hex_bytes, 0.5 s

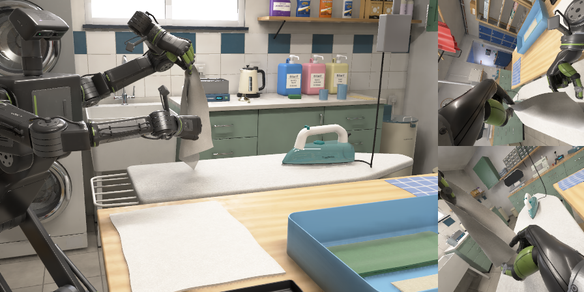R -109 285 1434, -23 31 92, 97 0 24, 24, tips 15 20 125, 15 74 125, 6 44 75, -10 40 66, -21 39 59. L -99 109 1481, 46 82 34, -75 15 65, 0, tips 8 -45 121, 17 -50 123, 7 -45 63, -10 -43 56, -22 -42 51. Camera 462, 0 24 97, 100 -1 0

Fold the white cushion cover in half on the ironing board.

80D81F7FE800800800E418008878007F9790803800800800800800800800800800800800800800800800FFF800800800800800800800800800800800800800800800
